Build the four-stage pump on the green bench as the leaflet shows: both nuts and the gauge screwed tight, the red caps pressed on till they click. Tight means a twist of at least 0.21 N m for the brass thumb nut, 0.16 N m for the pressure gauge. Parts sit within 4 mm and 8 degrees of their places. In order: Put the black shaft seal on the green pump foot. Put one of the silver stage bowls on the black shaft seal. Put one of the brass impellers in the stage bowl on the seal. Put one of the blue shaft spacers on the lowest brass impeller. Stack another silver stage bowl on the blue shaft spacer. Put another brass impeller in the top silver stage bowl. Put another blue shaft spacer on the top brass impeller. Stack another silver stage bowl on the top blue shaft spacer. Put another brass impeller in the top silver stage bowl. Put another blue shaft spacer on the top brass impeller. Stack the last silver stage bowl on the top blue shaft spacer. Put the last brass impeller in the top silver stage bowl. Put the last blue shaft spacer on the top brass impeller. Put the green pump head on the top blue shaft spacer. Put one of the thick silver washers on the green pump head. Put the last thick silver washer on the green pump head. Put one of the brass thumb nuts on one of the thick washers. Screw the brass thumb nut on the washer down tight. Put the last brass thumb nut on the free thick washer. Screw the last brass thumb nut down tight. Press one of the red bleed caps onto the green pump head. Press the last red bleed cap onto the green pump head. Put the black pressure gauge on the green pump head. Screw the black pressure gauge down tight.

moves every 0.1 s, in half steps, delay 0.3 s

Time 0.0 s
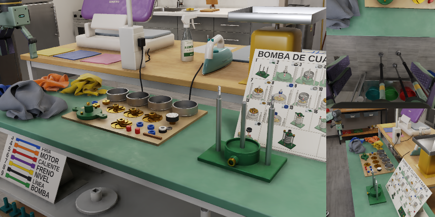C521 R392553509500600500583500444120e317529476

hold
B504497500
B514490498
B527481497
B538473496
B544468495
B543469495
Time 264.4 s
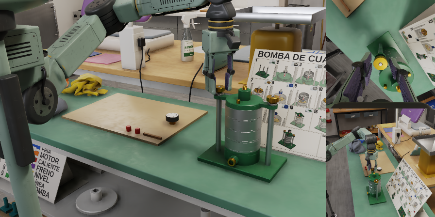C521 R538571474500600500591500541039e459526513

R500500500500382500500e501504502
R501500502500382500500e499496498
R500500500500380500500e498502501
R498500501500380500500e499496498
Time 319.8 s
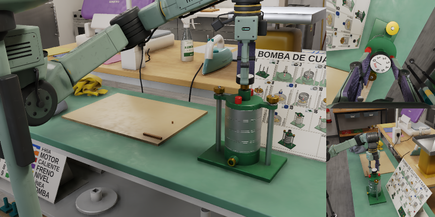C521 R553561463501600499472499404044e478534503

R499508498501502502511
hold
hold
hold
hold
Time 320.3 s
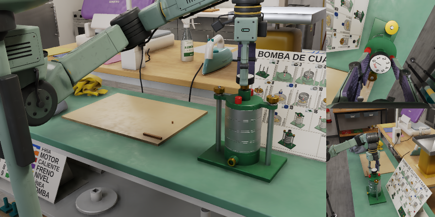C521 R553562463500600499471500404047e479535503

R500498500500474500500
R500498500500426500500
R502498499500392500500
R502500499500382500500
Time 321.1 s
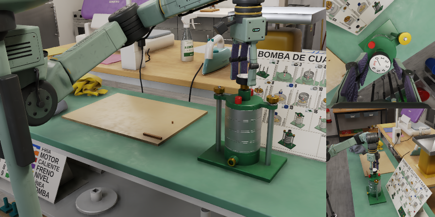C521 R553562463500600500537500407056e477531502

R500500500500382500500
R500500500500380500500
R498502501500380500500e494490500
R500502500500382500500e494498502
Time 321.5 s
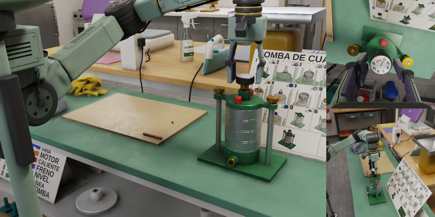C521 R553562463500600500595500470056e475526501

R500500500499380498500e501506504
R500500500502380499500
R499500498500380500500e501502502
R499498498500382500500e504502499
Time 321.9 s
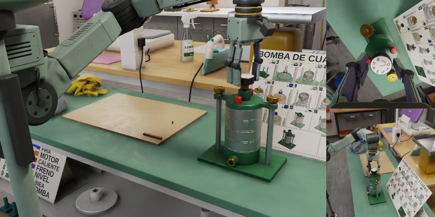C521 R553562463500600500584500554056e474523501

R502500499500382500500e502502499
R500500500500380500500e500500500
R499500498500380500500e499496498
R500500500500380500500e500500500
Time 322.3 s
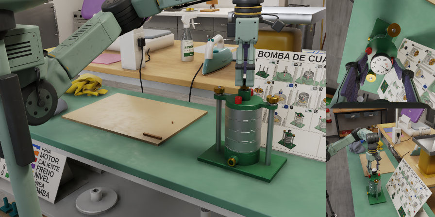C521 R553562463500600500512500599056e474523501

R500500500500380500500e500500500
R500498500500382500500e501506502
R500500503500380500500
R501500502500378500500e501504502
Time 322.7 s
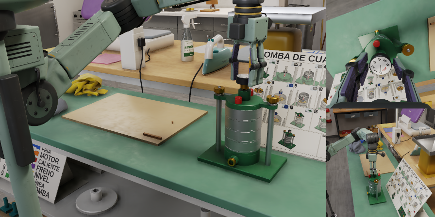C521 R553562463500600500439500579056e474523500

R500500500500380500500
R500500500500382500500e496486495
R498500501500408500500
R500500500500452500500
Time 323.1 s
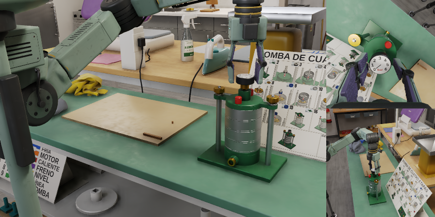C521 R553562463500600500400500492056e474523501

R500502500500486500480
R502500499500500500500
hold
hold
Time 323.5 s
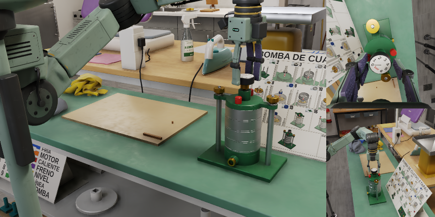C521 R553562463500600500424500434056e473520500

hold
hold
hold
hold
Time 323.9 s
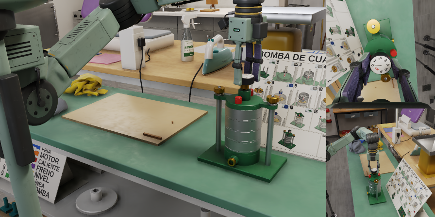C521 R553562463500600500425500434045e473520500

R500500500500526500500
R500500500500574500500
R500500500500608500500
R501500502500618500500
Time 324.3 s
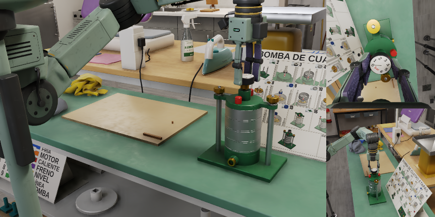C521 R553562463500600500425500434044e473520500

R501500502500618500500
R501500502500620500500
R500500500500620500500
R500500500500620500500e514530504
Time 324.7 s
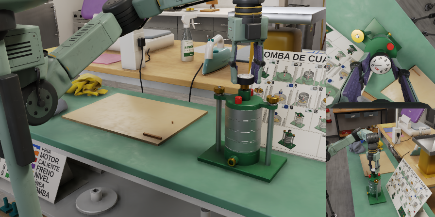C521 R553562463500600500400500497044e475525501

R500500500500620500500
R500500500500622500500
R499500498500620500500e503502500
R499500498501620502500
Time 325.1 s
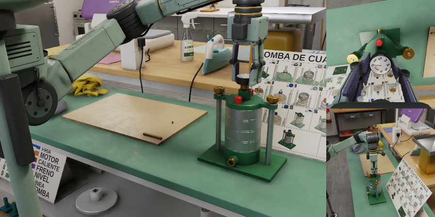C521 R553562463500600500434500575044e477530502

R499500498501622502500
R499500498501622502500e496492498
R499500498500620500500
R497500500500618500500
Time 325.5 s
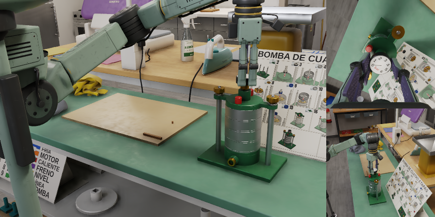C521 R553562463500600500505500600044e478533503

R497500500501620502500e499496498
R497500500500622500500
R497500500500622500500e501504502
R499500498500618500500e499494498
